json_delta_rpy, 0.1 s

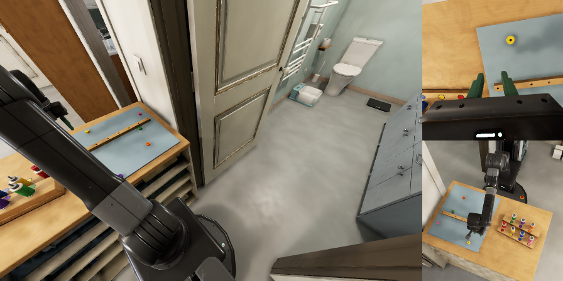R 712 79 108, 0 0 -100, -5 -100 0, 35. Base. Head -45 48. Camera -112 -55 576, 47 -47 -74, -71 -71 0

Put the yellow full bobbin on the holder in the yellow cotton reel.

{"arm": {"position": {"x": 14.7, "y": -12.9, "z": -5.5}}}
